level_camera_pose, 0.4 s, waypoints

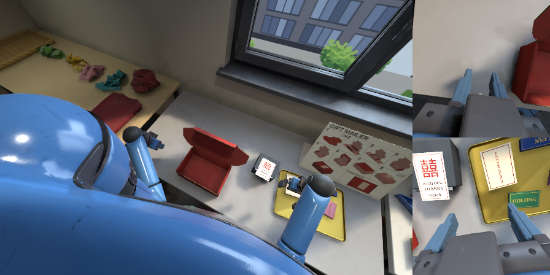R 394 737 182, 9 98 19, 91 0 -42, 94. L -256 738 418, 18 93 33, 88 0 -48, 34. Base. Camera 1661, 0 85 53, 100 0 0
R599684295509598519591500458094 L436684354518593533588500452034 B500500500

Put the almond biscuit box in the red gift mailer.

R622712308505599513594500466094
